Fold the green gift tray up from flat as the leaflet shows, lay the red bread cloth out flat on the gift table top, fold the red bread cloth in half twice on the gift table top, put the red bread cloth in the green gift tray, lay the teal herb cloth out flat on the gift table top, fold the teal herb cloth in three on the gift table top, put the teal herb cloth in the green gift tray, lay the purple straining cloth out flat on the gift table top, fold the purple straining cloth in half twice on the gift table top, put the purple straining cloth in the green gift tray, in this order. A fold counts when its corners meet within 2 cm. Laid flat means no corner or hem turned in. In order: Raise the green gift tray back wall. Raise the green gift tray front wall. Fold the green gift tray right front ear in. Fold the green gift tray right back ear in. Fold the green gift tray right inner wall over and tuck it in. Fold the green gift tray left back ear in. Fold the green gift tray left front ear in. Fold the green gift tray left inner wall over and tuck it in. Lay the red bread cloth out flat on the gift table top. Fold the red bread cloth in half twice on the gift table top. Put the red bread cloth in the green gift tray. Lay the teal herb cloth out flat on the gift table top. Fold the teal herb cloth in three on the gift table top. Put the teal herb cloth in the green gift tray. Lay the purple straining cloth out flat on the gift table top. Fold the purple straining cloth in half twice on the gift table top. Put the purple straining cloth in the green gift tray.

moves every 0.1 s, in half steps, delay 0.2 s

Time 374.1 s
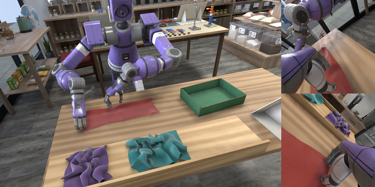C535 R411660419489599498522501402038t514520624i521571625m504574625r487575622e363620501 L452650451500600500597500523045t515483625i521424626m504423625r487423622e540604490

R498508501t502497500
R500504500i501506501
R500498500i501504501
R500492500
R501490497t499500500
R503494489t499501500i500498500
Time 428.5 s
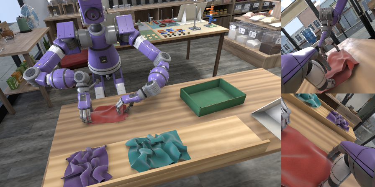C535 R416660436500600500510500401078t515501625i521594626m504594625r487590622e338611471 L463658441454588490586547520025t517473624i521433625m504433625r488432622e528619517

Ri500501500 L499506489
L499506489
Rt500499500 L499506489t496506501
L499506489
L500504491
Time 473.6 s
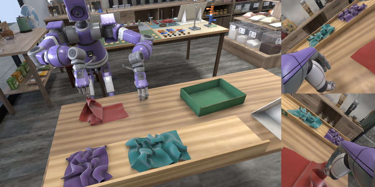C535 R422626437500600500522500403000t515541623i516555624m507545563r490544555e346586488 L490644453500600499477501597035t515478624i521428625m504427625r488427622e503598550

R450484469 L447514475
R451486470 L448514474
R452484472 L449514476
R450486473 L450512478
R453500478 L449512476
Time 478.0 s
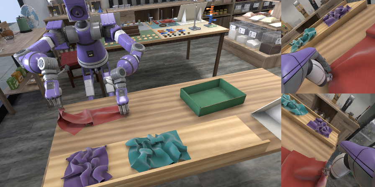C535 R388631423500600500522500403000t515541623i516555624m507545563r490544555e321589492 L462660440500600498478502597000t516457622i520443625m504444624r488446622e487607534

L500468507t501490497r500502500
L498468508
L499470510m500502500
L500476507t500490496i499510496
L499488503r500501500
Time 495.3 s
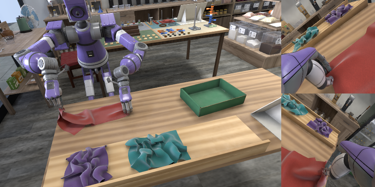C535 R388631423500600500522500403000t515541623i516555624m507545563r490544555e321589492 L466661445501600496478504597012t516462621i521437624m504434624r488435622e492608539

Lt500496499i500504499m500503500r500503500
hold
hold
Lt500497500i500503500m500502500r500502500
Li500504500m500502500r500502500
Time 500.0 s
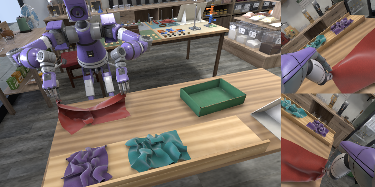C535 R380626436502600493521493403000t515541623i516555624m507545563r490544555e307588497 L464637457502600493478507597000t516456622i521442626m504443625r488448622e501599547

R484452521495500499500 L502436520495500499500
R486454520495500499500 L502438520495500499500
R484456521495500499500 L504436519495500499500
R484454521493500500500 L504436519495500499500
R486454520493500500500 L504436519493500500500
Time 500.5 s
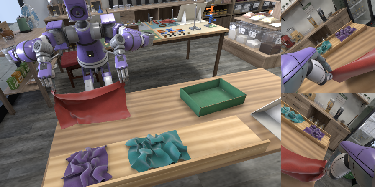C535 R376613442503599487521486403000t515541623i516555624m507545563r490544555e301584501 L465618463503599486478514597000t516456622i521443626m504444625r488448622e505592551

R490450515495498499500 L503436517493500500500
R493444511495500499500e493474504 L501436511495500499500
R494442506495500499500e497472502 L502438508496500498500e501470497
R493440504496500500500e498476501 L501436506495500499500
R493442504496500500500e501474502 L501436506495500499500
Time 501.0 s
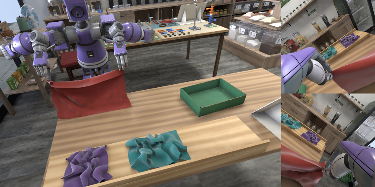C535 R373601446505598481521480404000t515541623i516555624m507545563r490544555e297580503 L466603467504598481478519596000t516456622i521443626m504444625r488448622e506587552

R494444506495500499500 L502438508496500500500
R496440505495500499500 L501432506495500499500
R494452506496500500500 L501448506496500498500
R498466504 L499462503
hold
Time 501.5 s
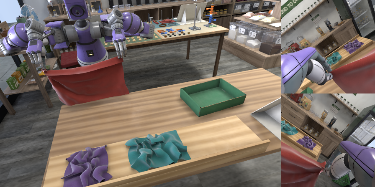C535 R371585447505597476521476405000t515541623i516555624m507545563r490544555e297573504 L466586469505597476478524595000t516456622i521443626m504444625r488448622e506578552

R500498500
hold
hold
hold
hold
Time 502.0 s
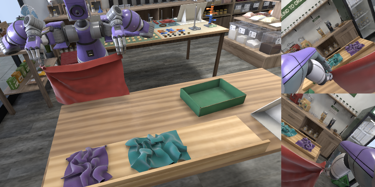C535 R371581447505597475521474406000t515541623i516555624m507545563r490544555e297572504 L466581469506597475479526594000t516456622i521443626m504444625r488448622e506577551

hold
hold
hold
hold
hold
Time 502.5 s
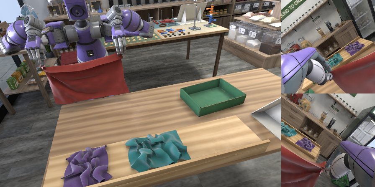C535 R371581448505597475521474406000t515541623i516555624m507545563r490544555e297572504 L466581469506597475479526594000t516456622i521443626m504444625r488448622e506577551

hold
hold
hold
hold
hold
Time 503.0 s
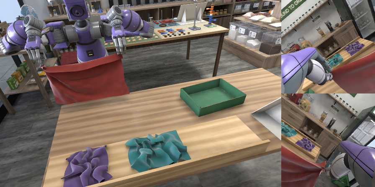C535 R371581448505597475521474406000t515541623i516555624m507545563r490544555e297572504 L466581469506597475479526594000t516456622i521443626m504444625r488448622e506577551

hold
hold
hold
hold
hold
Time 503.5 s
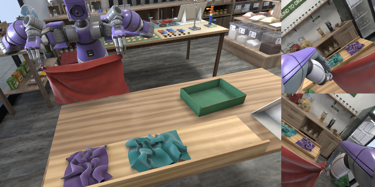C535 R371581448505597475521474406000t515541623i516555624m507545563r490544555e297572504 L466581469506597475478526594000t516456622i521443626m504444625r488448622e506577551

hold
hold
hold
hold
hold
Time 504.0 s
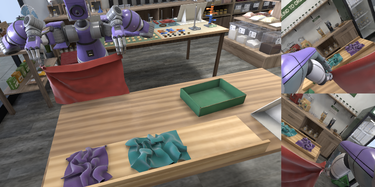C535 R371581448505597475521474406000t515541623i516555624m507545563r490544555e297572504 L466581469506597475479526594000t516456622i521443626m504444625r488448622e506577551

hold
hold
hold
hold
hold
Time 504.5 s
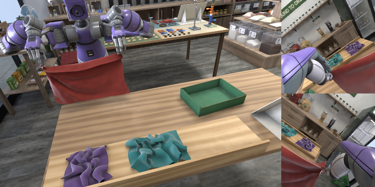C535 R371581448505597475521474406000t515541623i516555624m507545563r490544555e297572504 L466581469506597475479526594000t516456622i521443626m504444625r488448622e506577551

hold
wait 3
R493504525504500500500 L493502525504500502500
R487506546508500502500 L488506548508500502500
R484506560510500501500 L485508562510500501500
R484506560511500503500 L484508560511500503500
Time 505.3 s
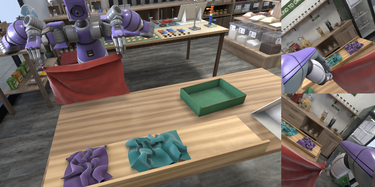C535 R370582451505597477521476405000t515541623i516555624m507545563r490544555e296572504 L465582472505597477478524595000t516456622i521443626m504444625r488448622e506577552

R484508557513500502500 L485506559511500503500
R484510557513500502500 L487508558513500502500
R487520554511500503500 L487520554513500502500m500504499
R489532550511500503500 L487532549511500503500
R490540547511500503500e480504518 L488540548511500503500e512504530
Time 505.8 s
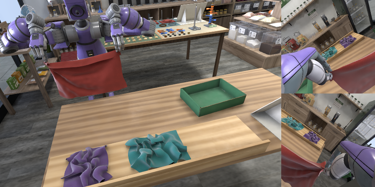C535 R366584467503599486521486403000t515541623i516555624m507545563r490544555e291571508 L461584489503599486478514596000t516455622i521443625m504444624r488448622e509576557

R488542544511500503500 L490542547510500501500i500510496r500501500
R493544527508500502500 L494546529508500502500m500504498
R497552511505500501500 L497550511
R500552500505500501500 L499552498505502501500
R503550494505500501500 L503552494505502501500t500489496
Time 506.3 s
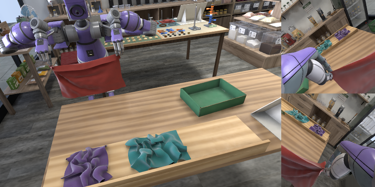C535 R363595477501600494522494403000t515541623i516555624m507545563r490544555e286574513 L459595500501600494478506597000t517456622i522444625m504445625r488449622e511578564

R506550471504500500500 L507550473505500501500
R511548447504500500500 L512548449
R513548435 L513550435503500501500
R513546435503500501500 L515550434503500501500
R514546437e521514481 L516548436
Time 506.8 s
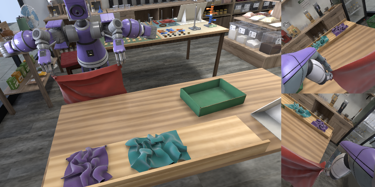C535 R365608472501600498522498402000t515541623i516555624m507545563r490544555e287580512 L460608494500600498478502598000t517455622i522443625m504445625r488449622e511584564

R515546438500500500500 L516548436500500500500e487518473
R513544442500500500500 L515546441500500500500e488514475
R510544446 L512542445
R509544447 L511542447
R510542448 L512542449
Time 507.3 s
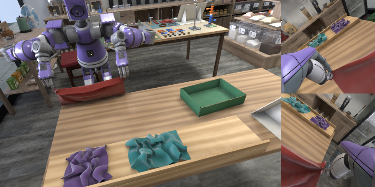C535 R369621454500600501522501402000t515541623i516555624m507545563r490544555e293585506 L464622476500600501478499598000t517455623i522443625m504445625r488449622e508590556

R511544447 L512544449
R511544447 L511542450
R511546450 L511544450
R509544451e527512487 L511544450
R511542450 L512542452
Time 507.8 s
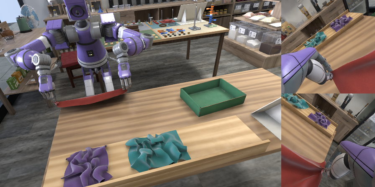C535 R371632441500600501522501402000t515541623i516555624m507545563r490544555e300590502 L467633463500600500478499598000t517455623i522443625m504445625r488449622e503595550

R512540449 L513540451
R512540452 L514542453
R510538453 L512538452
R510540453 L512538452
R510540453 L512536452
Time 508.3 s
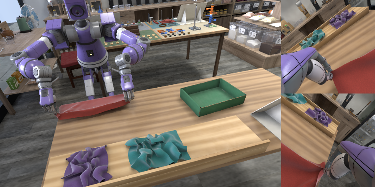C535 R374645426500600501522501402000t515541623i516555624m507545563r490544555e309594498 L471645449500600501478499598000t517455623i522443625m504445625r488449622e497600542

R507532459 L511532459
R504524468 L506524467
R505518472 L505518472
R507518473 L507518473
R507520473 L509520472
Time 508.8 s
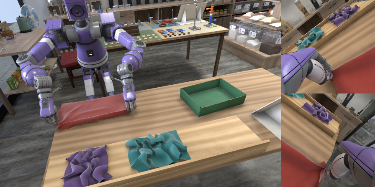C535 R376653416500600501522501402000t515541623i516555624m507545563r490544555e319598495 L473653438500600500478499598000t517455623i522443625m504445625r488449622e489603535

R506518474 L507520475
R503512485 L503512485
L501502495
hold
hold
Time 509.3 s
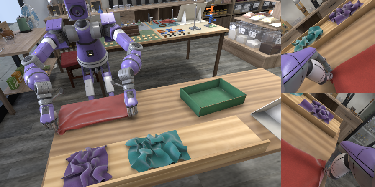C535 R378657410500600501522501402000t515541623i516555624m507545563r490544555e327600493 L475658432500600500478500598000t517455623i522443625m504445625r488449622e483604530

hold
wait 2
R498496497491502489500 L501496497489500497500e516500512
R495494496484506477500e459508512 L501490497475500493500e528506525
R494492497484506472500 L501488497471500494500
R495490496482506473500 L501488497469500495500
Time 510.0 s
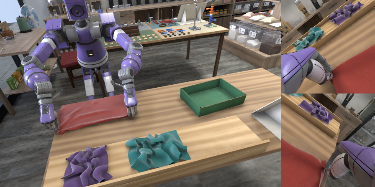C535 R378657409503600498521497402000t515541623i516555624m507545563r490544555e325601494 L475657432501600497478503598000t517455623i522443625m504445625r488449622e484604531

R496494498482506473500 L501492497471500494500
R496492498483506470500 L501490497471500494500
R495492496483506470500 L501490497471500494500t500489495
R495494496481506471500 L501492497471500494500
R498494497481506471500 L501496497474500494500
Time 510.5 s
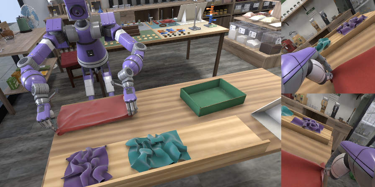C535 R377655408527595482512478403000t515541623i516555624m507545563r490544555e314605499 L475654430507595470479530593000t517455623i522444625m504445625r488449622e490608539

R498494497482506473500 L500502500479500496500
R495494496482506473500 L501510502487500498500
R495496496484506472500 L499518503495500499500
R495508499492504474500 L499522505
R492520502501502477500 L497522506
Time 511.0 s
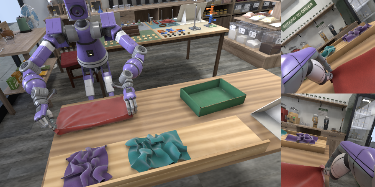C535 R377652406548580465499461408000t515541623i516554624m507545563r490544555e310615506 L476653429511587451481550585000t517455623i522444625m504445624r488449622e490616544

R491524505505500476500 L499514505508500502500e505490497
R492526507505500476500 L498508508515500503500
R495518507510494485500 L500506509518500503500
R499510510516488491500 L499506510519500505500
R495504507516486496500 L500504509519500505500
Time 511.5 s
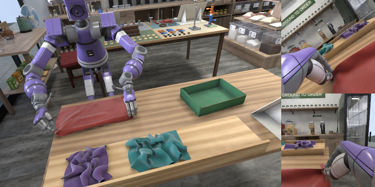C535 R376656407564567464489461408000t515541623i516554624m507545563r490544555e310621510 L475657431510589456480546587000t517455623i522444625m504445624r488449622e490615544

R493506508517486497500 L498504508518500503500
R492504509517486497500 L499504503518500503500
R489506509519486496500e518416462 L500504500516500504500
R492508502518488499500 L501502495514500504500
R498506492514488504500 L503502489514500504500
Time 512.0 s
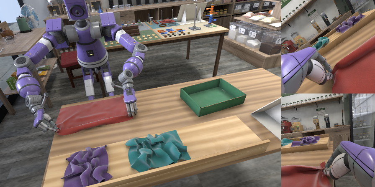C535 R376658410572567481498475403000t515541623i516554624m507545563r490544555e308602501 L475659433507596471479529593000t517455622i522444625m504445624r488449622e490611541

R500504484512488505500 L504500486514500504500
R500502484512488505500 L504500486513500502500
R501502486512490505500 L504500486513500502500
R503502485510490506500 L502500487513500502500
R504502491506492503500 L500500491508500502500
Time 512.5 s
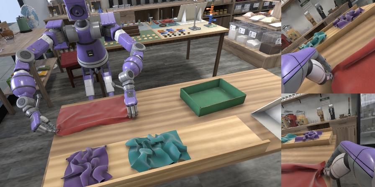C535 R375659409572569498509487401000t515541623i516555624m507545563r490544555e320591493 L475660431503599483478517596000t517455622i522444625m504445624r488449622e487607535

hold
L500500500
hold
hold
hold
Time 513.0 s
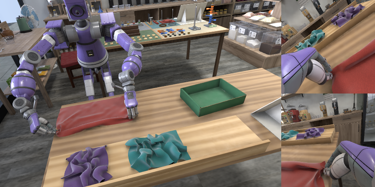C535 R375659407571570506515493401000t515541623i516555624m507545563r490544555e327592491 L475660430502599490478511597000t517455622i522444625m504445624r488449622e484605532

Rt502512495i502487495m500500501r500499501 L500502500504500500500t500490496
R497500499502498499500t501505498i501494498m500498503r500498504 L499504498507500500500t499498499i499505499m500501500r500497500
R497502499503498501500t500495500i499503500m500500506r500499505e501512502 L498506497510500501500t499507502i499499500m500497501r500493500
R499502498t500493501i499506501m500499507r500498507 L499506498510500501500t498510502i499498500m500497501r500492500
R496502498t500487501i498512501r500498507 L498506501505500501500t499515502i499492500m500491500r500491500
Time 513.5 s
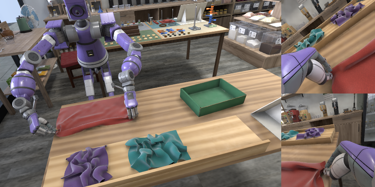C535 R375659407571570506516493401000t515540623i516555624m507544564r490542558e328593491 L475660430502600493478507597000t516456623i522444625m504444625r488448622e483605531

R497502499502498499500t500493501i499506501m500500502r500499505 L498504501503500501500t499510501i500496500m500497500r500497500
R499502498503498501500t500492500i499508500m500500502r500500503 Lt500514501i500491500m500493500r500494500
R499500498501498502500t500498500i500502500m500500502 L499504503t500511501i500497500m500498500r500497500
R497496499501498506500t500493500i500507500e495494499 L498504504t500516500i500493500m500493500r500492500
R496492500500498512500t500498500i500502500m500500502e487478498 L498506504t500512500i500499500m500497500r500497500
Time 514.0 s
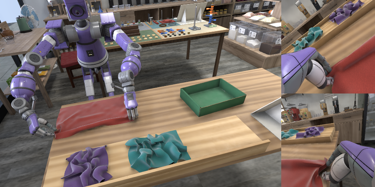C535 R374659406570571508517495402011t515528624i515565625m507544571r490540566e329595491 L475660429501600497478503598017t515469624i521436625m504437625r488437622e481604529

R496488500499498514500t500493500i500507500e486468496 L499506503503500501500t500516500i500494500m500493500r500492500
R497488502498498517500t500498500i500502500m499500502e489466497 L499506503t501511500i500496500m500496500r500496500
R497490502498498517500t500493500i500507500e492468498 Lt501514499i500491500m500491500r500491500
R497488502498498517500t500498500i500502500e495466496 L498506504t501509500m500495500r500496500
R501488506499498523500t501493500i500507500e497454495 Lt501512499i500488500m500491500r500491500
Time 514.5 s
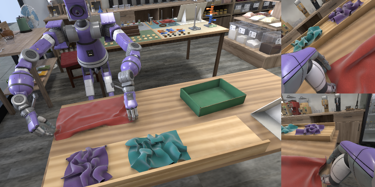C535 R373658407563577509519496402021t515522624i515572625m506544574r490540566e327590491 L475660430500600498478502598039t515484624i521430625m504430625r488429622e481604529

R510480506495498528500t501498500i500502500e504440495 L499502503t500510500i500488500m500491500
R513480506496498532500t500494500i499506500e514436497 L499494505t501513500i500485500m500488500r500491500
R512480505497500532500t500498500i500502500e517446497 L499482505i500490499m500493500e515488505
R509484504496498525500t500496500i500504500e513464499 L499474505t500498501i500499500m500498500e515484505
R504486500496498514500i500502500e509480500 L497470502497500499500t499492501i500504500e510484506
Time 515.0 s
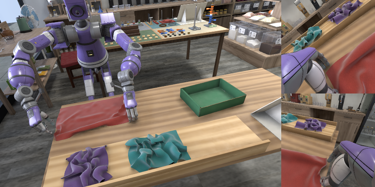C535 R373654408541591507521499402031t515515624i515579626m506544574r490540566e327577490 L474660431500600498478502598070t516499623i521412625m504415625r487417622e482604529

Re504496500 L498486504t499491501i500505501
L500494500
Lt500497500
hold
R500496500t500497500i500502500
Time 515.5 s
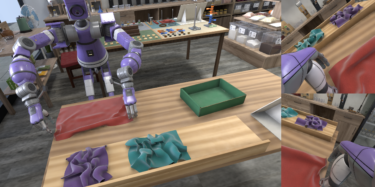C535 R374652408533594506522499402035t515513624i515581625m506544574r490540566e329572490 L474655432501600497478503597063t515493624i521415625m504415625r487415622e484601530

R496482500499502489500t500495500i500505500
R492466502499504478500t500498500i500502500
R488458502499504473500t500494500i500506500
R489456501499502473500t500497500i500502500
R489458501499502473500t500492500i500507500
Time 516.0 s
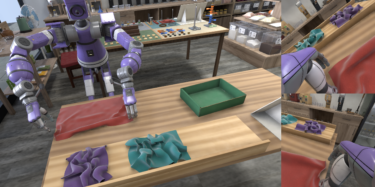C535 R373648409540591505520497402040t515509624i515585626m506544574r490540566e324571491 L474655432501600497478503598061t515491624i521415626m504415625r487415622e484601530

R490460503500504475500t500493500i500507500
R494474501500502484500
hold
hold
hold
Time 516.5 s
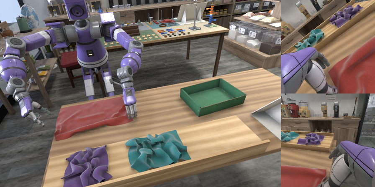C535 R371637409559581503516491402054t515500624i515594626m506544574r490540566e313573495 L474655432501600497478503598061t515491624i521415626m504415625r487415622e484601530

hold
R504498500497500499500
R513494495493500500500
R526488490487498498500
R539480484479496496500
R550472478472498495500
